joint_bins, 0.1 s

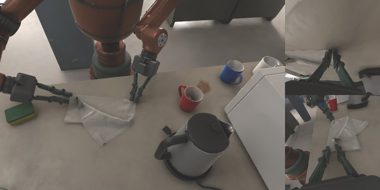R joints -41 35 44 93 -67 84 -93, 221 -546 30, 62 57 -54, 68 -74 0, 20. L joints 101 -1 -100 82 84 -33 24, 451 -376 24, 4 -50 -86, 100 8 0, 8. Torso joints 415. Camera 675 -750 643, -27 53 -81, 84 54 8

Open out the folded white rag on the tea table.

124 130 133 129 132 131 130 42 128 128 128 128 129 128 127 17 128
